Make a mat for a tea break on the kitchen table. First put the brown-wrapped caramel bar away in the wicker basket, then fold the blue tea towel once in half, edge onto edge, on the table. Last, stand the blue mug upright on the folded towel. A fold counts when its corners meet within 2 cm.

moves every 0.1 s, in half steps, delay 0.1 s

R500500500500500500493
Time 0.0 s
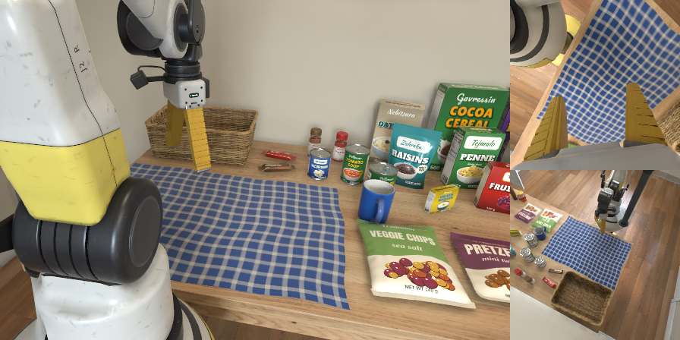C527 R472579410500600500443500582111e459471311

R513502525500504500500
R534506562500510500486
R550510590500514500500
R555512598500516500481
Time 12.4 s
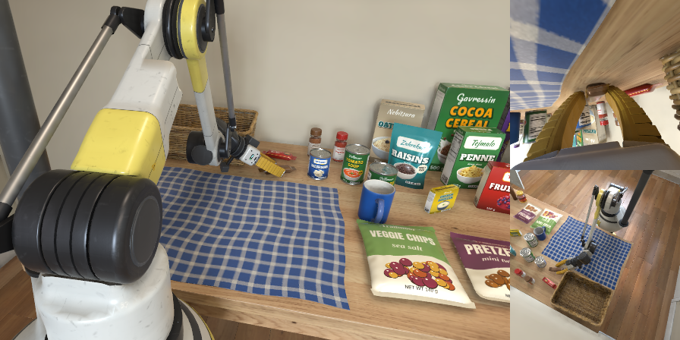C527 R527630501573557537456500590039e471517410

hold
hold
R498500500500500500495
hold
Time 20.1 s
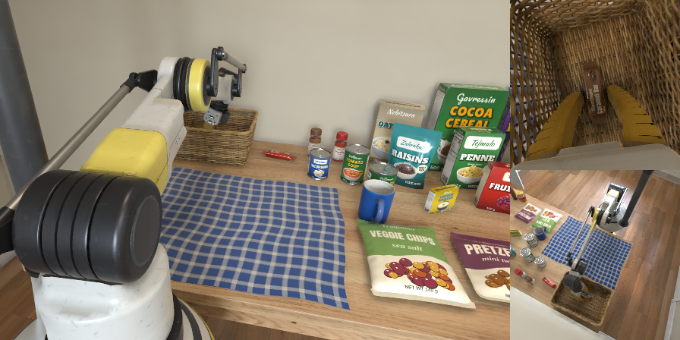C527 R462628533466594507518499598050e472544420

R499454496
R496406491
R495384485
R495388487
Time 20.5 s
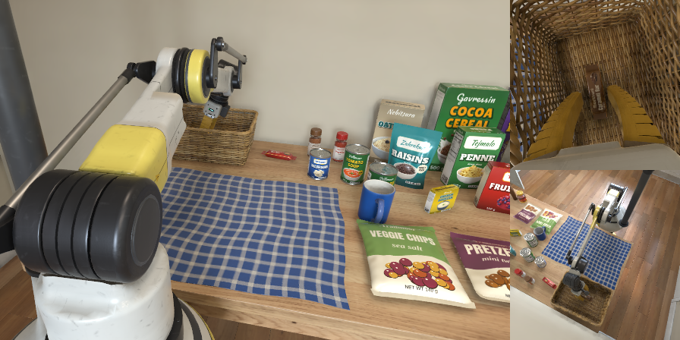C527 R462618532466594507518499598050e471538419

R491400486
R482412480500496498500
R466440468501484494500
R450468457503472488503
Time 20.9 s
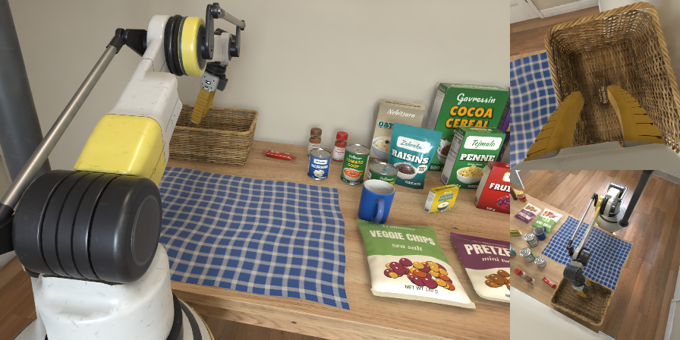C527 R460597528467594507517499599050e470524414

R439488452503466484500
R433494449501464484500
R431498449501464484500
R430500446501464484504
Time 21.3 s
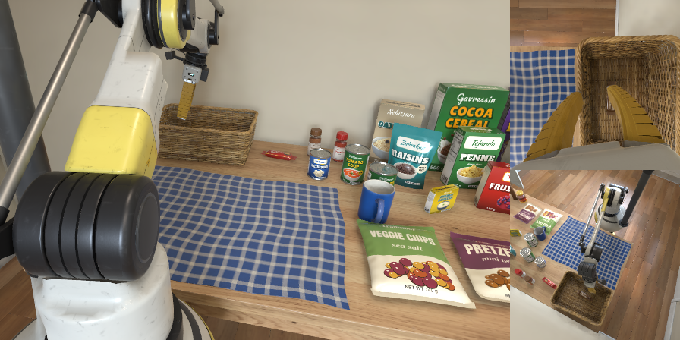C527 R448592518476597502494496600050e462511407

R432498447501466484500
R433498449501466484500
R430498446503464484500
R432500447503464484500
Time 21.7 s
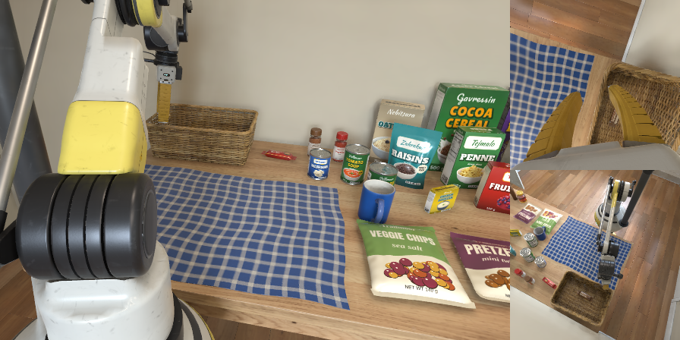C527 R433592507487599499468496595054e453502400

R438508454501466484500
R445522462501468486500
R462548478500480492500
R477572491
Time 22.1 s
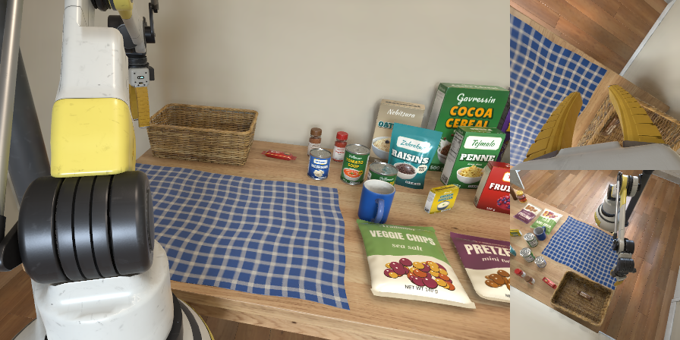C527 R419594497499600500445499583054e446497394

R487594503
R490602508
R494604509
R494594509
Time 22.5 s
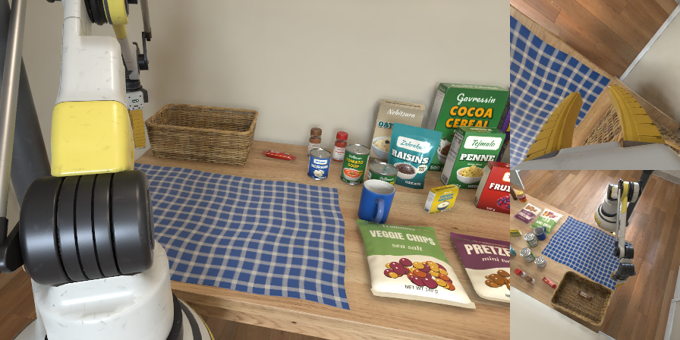C527 R416612497500600500442500582054e442505400

R497560505
hold
hold
hold
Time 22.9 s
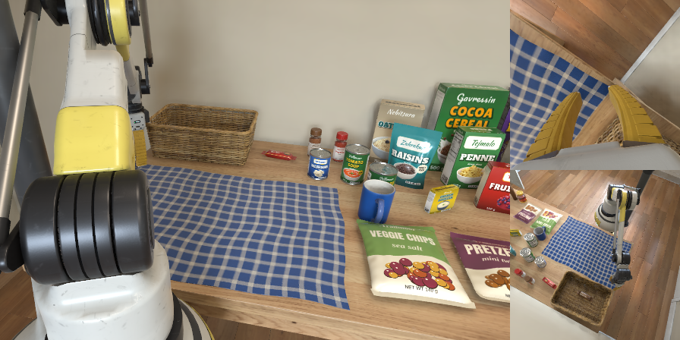C527 R415626498500600500442500582054e441512405

R500502500
R500504500
R500508500
R500512502
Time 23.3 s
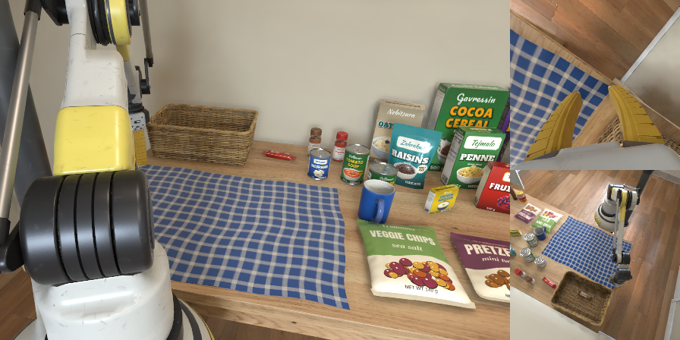C527 R415626498500600500442500582054e441512405

R500512502
R500512500
R500512500
R500510500
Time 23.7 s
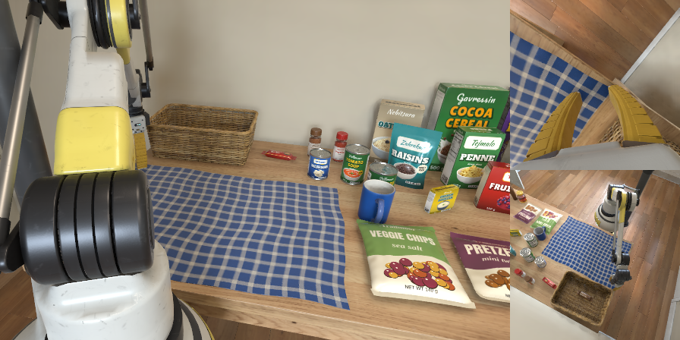C527 R415628498500600500442500582054e440513406

R500510500
R500510500
R500510500
R500510500
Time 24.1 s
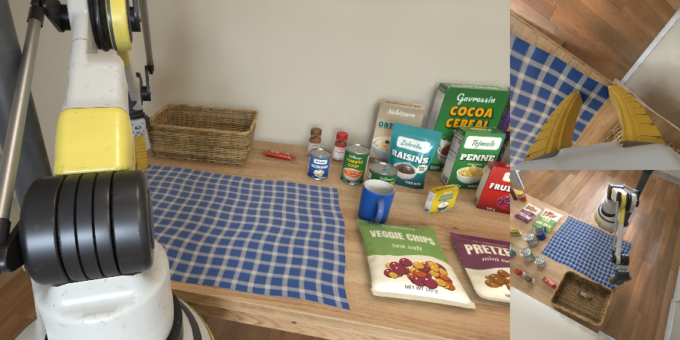C527 R415631498500600500442500582054e440515407

R500500500
hold
hold
hold
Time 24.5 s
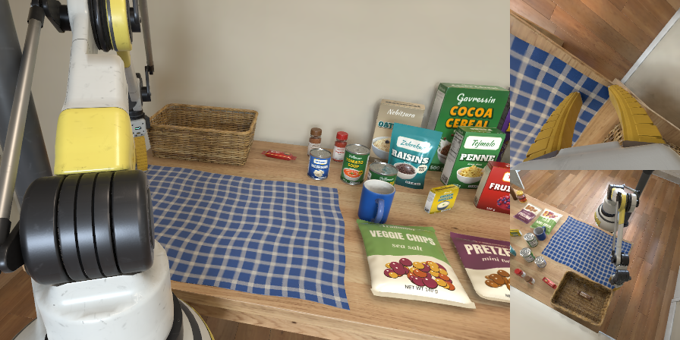C527 R415631498500600500442500582054e440515407

hold
hold
R500502500
R500504500500500500490
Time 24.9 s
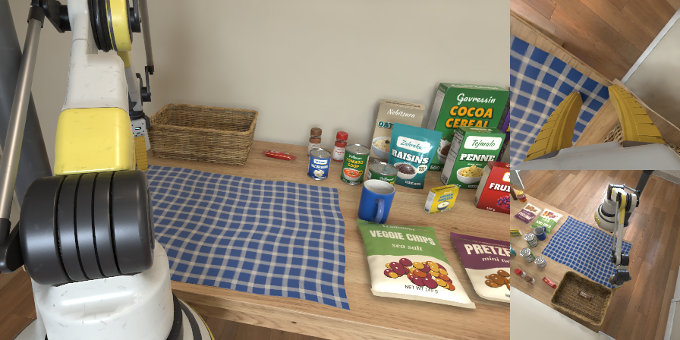C527 R415631498500600500442500582054e440515407

R500506498500500500490
R503506497500500500490
R503506495
R503508495500500500490
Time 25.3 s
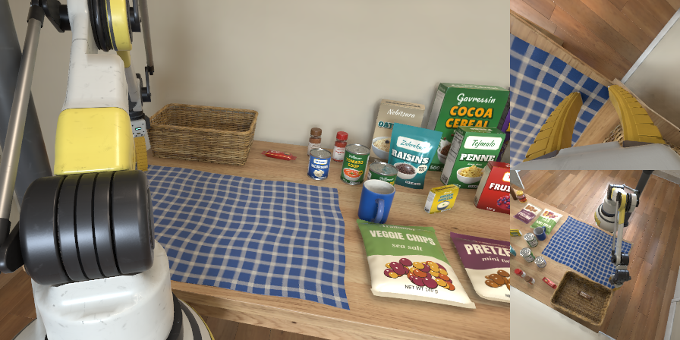C527 R415631498500600500442500582051e440514407

R503508495500500500490
R503508495500500500490
R503508495500500500490
R505510495
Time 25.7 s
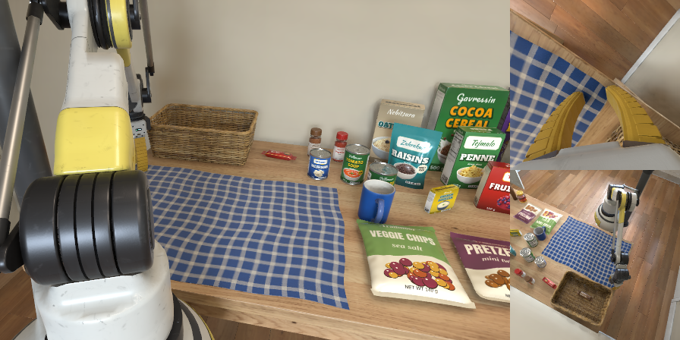C527 R416631497500600501442499582044e441513406

R503510495500500500490
R503510495498500500490
R505510495498500500490
R505510495500500500490
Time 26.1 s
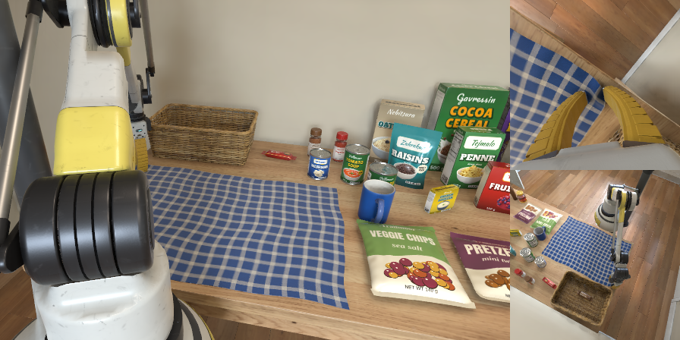C527 R417631495500600500442500582029e441513406

R503510497500500500490
R500510498500500500490
R500508500500502500490
R500508502500502500491
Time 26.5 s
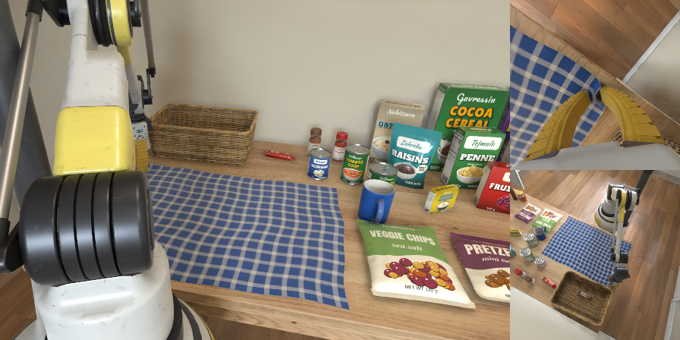C527 R417632495500600500442500581017e441512406

R500508502500500500491
R500508502500500500494
R500506500500500500495
hold
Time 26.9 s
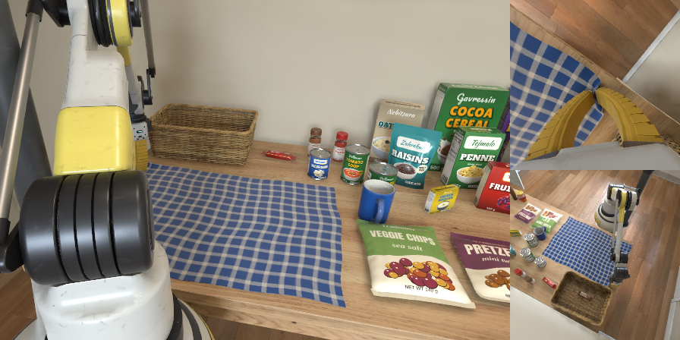C527 R417632495500600500443500582002e441513406

hold
hold
R498502502
R498500502
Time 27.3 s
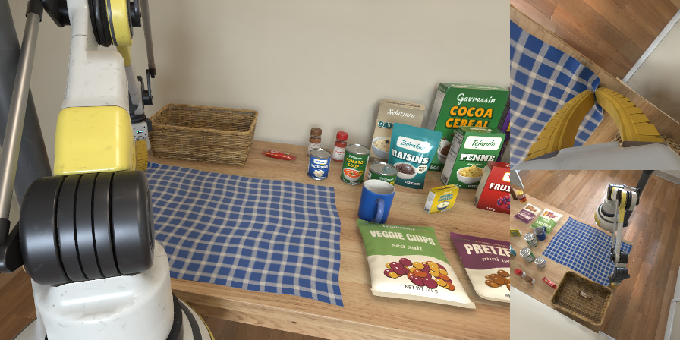C527 R417632495500600500443500582002e441512406

R500498500
R500492500
R500482498
R504468493
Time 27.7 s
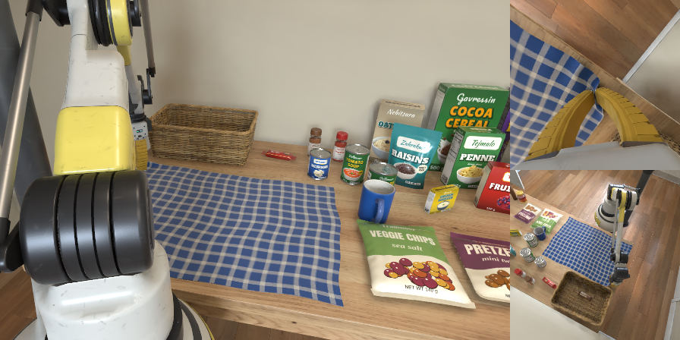C527 R417631495500600500443500582002e441512405

R508462490
R506474491
R503490497
hold
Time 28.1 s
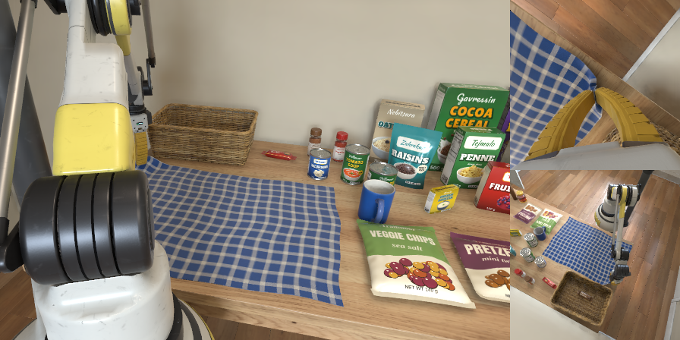C527 R418625493500600501443500582002e442507402

R500500500
hold
R507490497500496502500
R533458491500488502500
R559426482500480502500
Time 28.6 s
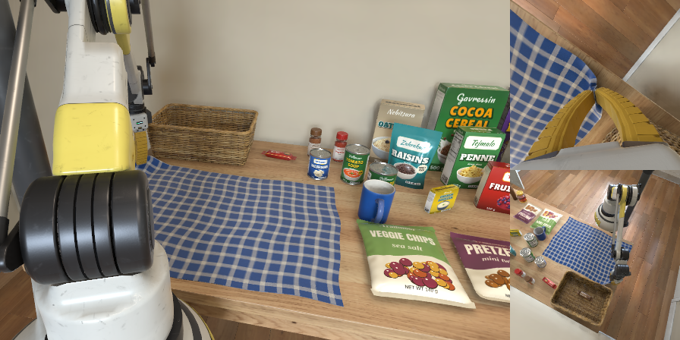C527 R419624493500600500442500581002e443507402

R571412476501476504500
R568410478501476504500
R568412480500476502500
R568412478500476502500
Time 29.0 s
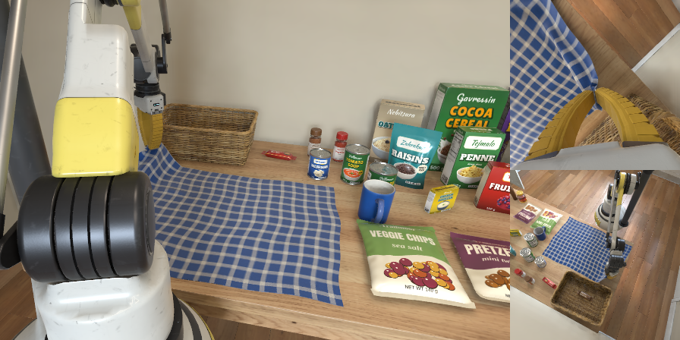C527 R432607489497600501430497571002e450495392

R571414476499476504500
R572418479499476504500
R576428479500476502500
R582442481502474502500
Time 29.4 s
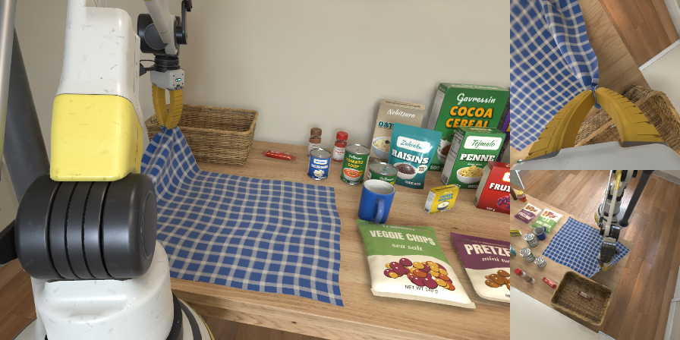C527 R447588484494600500418495558002e458485382

R590456480501468504500
R594470481501464504500
R602484483499462504500
R606496484499462504500
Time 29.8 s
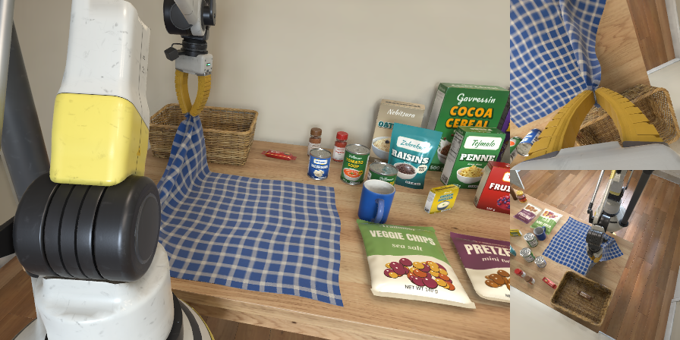C527 R465578480491600499408492537002e464481375

R605504486501464504500
R605512486501462504500
R601522487502464502500
R596534492500466502500
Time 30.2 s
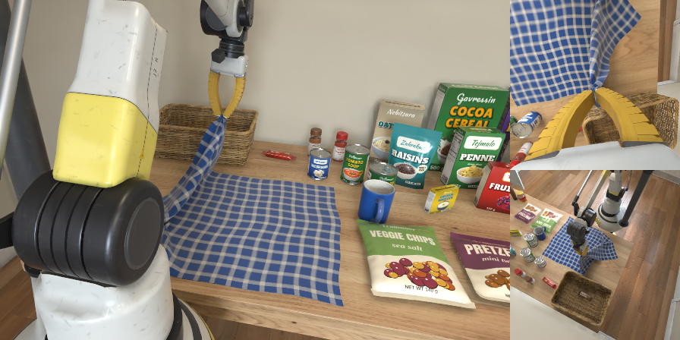C527 R488579476487599497401488511002e472482376

R590544492500468502500
R585552494500470502500
R581560495500472502500
R580564497501472504500
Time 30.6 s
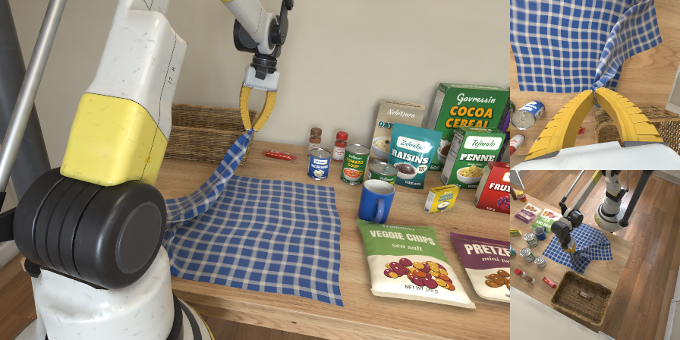C527 R507588474485599494402485487002e481487381

R578566496501472504500
R580566497500470502500
R578566498500470502500
R580568497500472502500
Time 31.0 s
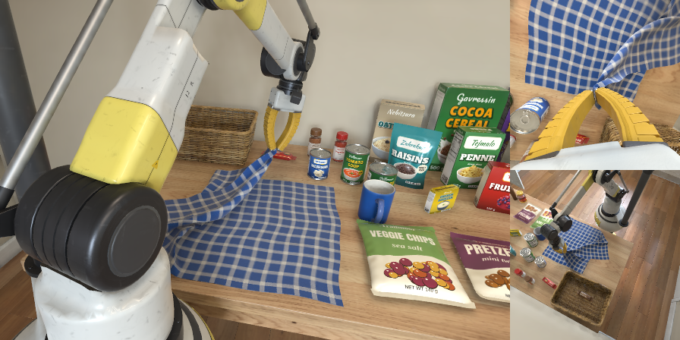C527 R524602474484598491408482466002e490496389

R578564496502472502500
R577564496502472502500
R572560497500480502500
R568556496500488500500
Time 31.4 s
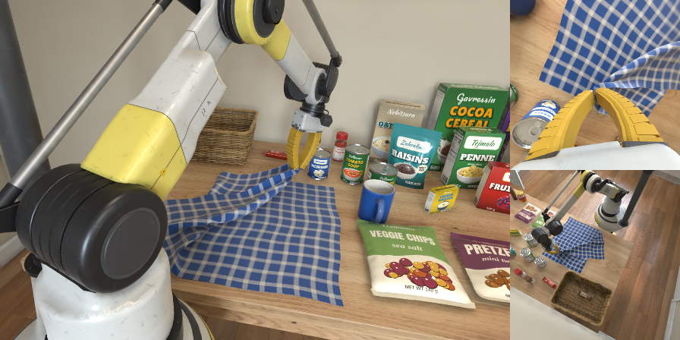C527 R541616473483598488417479448002e501509395

R562550497
R554542497500498498500
R548530496
R536518495
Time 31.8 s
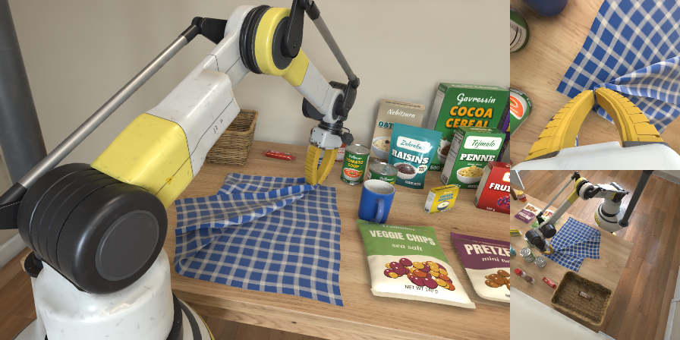C527 R554627472483598487421479443002e509520398

hold
R504502499
hold
hold
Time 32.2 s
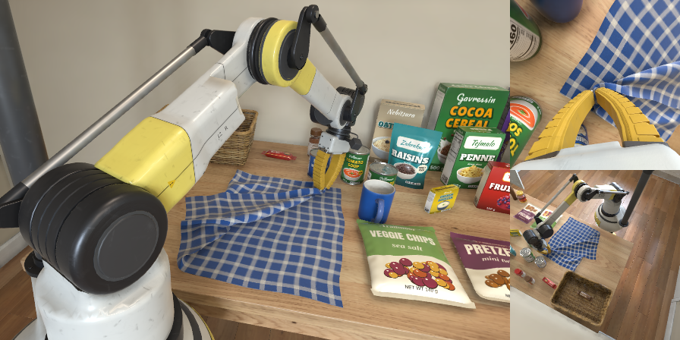C527 R559629471483598487421479443002e511523398

R500500502500500500523
hold
hold
hold
hold
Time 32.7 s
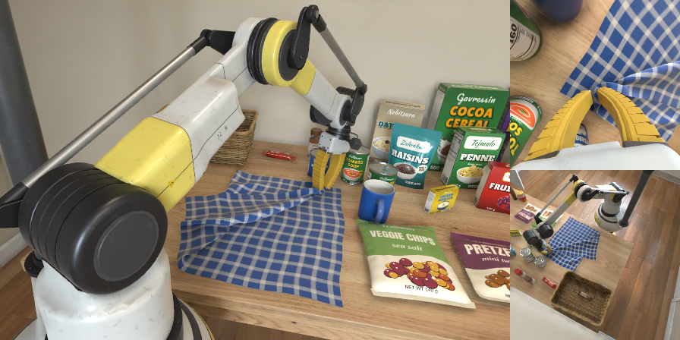C527 R559629472483598487421479443021e511524398

hold
R504500501502500498500
R512500509508500490500
R523502515514500483500
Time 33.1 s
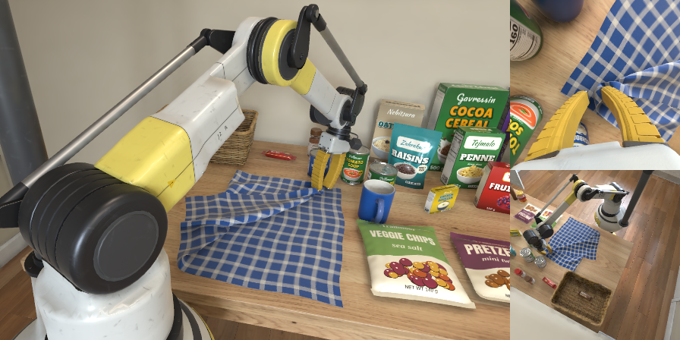C527 R560629472485598488420481443026e511523398

R526502520515500479500
R528504520515500477500
R526500520515500477500
R527498518517500479500
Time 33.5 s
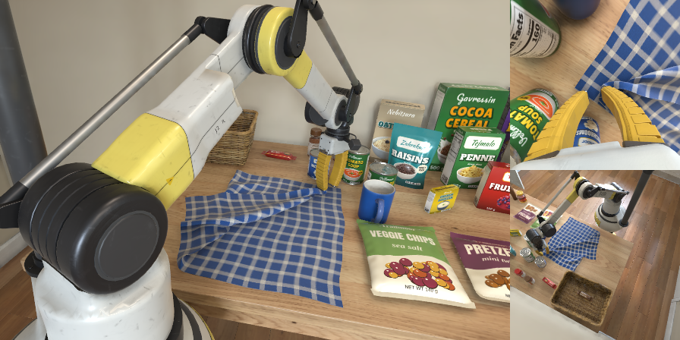C527 R565630476500600499419499441026e509519397

R527498518517500479500
R523492517514500481500
R510466508
R495440495503500495500
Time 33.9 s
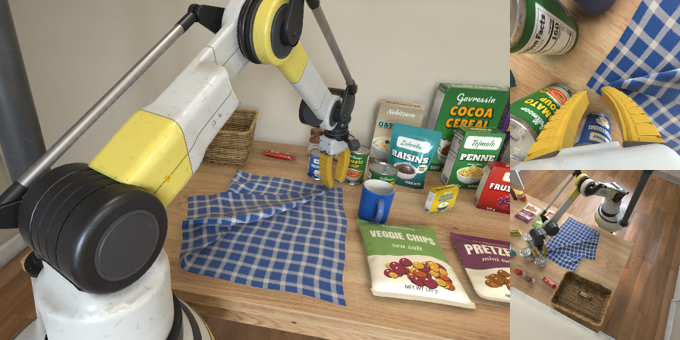C527 R570628480513599509420516442026e507515395

R477418483
R458412475500502500500
R445422472500508502500
R434446472500516502505
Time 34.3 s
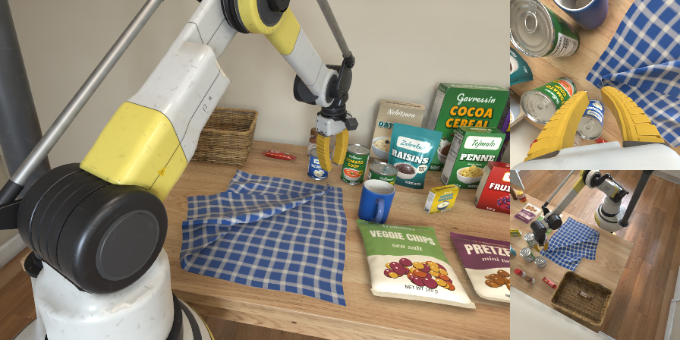C527 R564611476514598510419517443026e501503389

R420470473499526504500
R409488475499534506508
R405498478498538508500
R405500478498538508503
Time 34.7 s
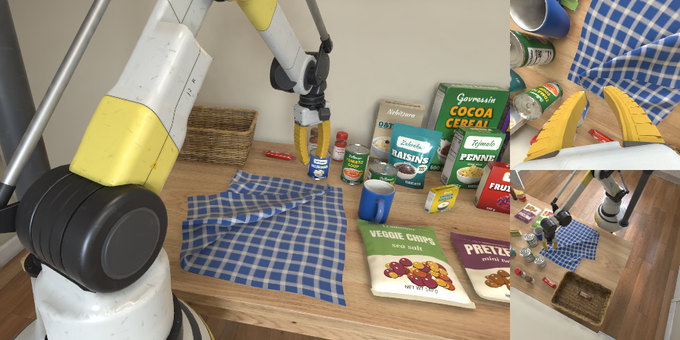C527 R547605470514599507409516461035e492492382

R403502475498538508500
R403502475498538508503
R405502478498538508500
R405500478500538508503
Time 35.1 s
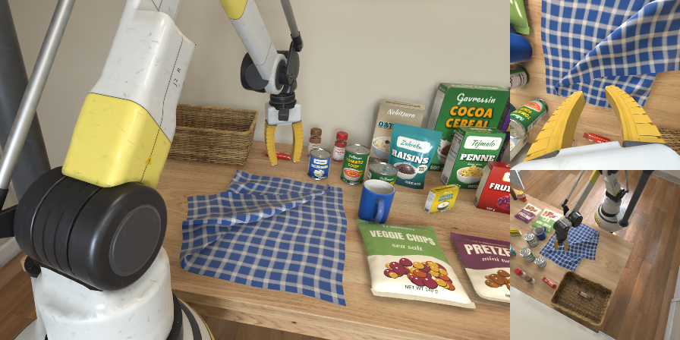C527 R526605465511599504401511488042e484487379

R403500477500538508500
R403500475498538508503
R403502477498538508500
R401502477498538508503
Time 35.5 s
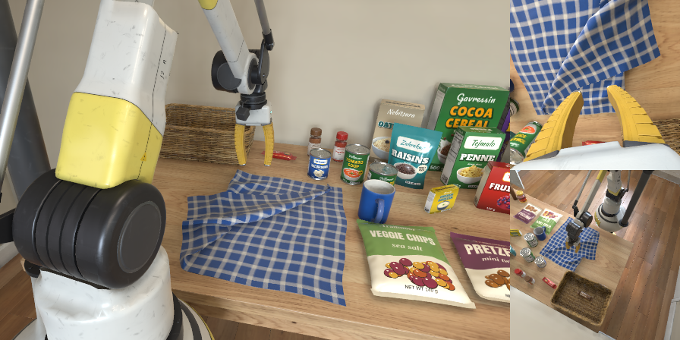C527 R506605460507600501401507516049e476482375

R403500477500538508500
R407502478500538508503
R410510479498538510500
R416524480498534508500
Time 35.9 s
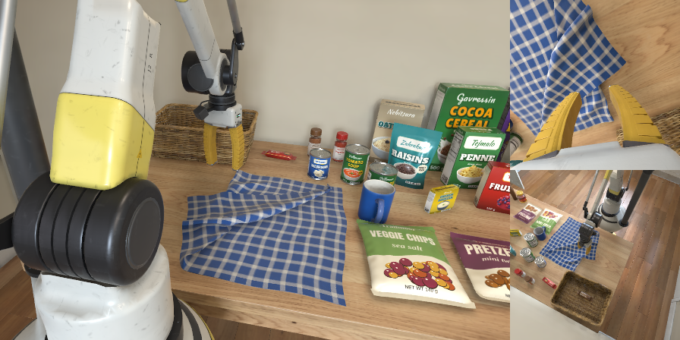C527 R486605455503600500410503543056e469479371

R430544483499520506500
R444564486499508504500
R457582491
R467580493
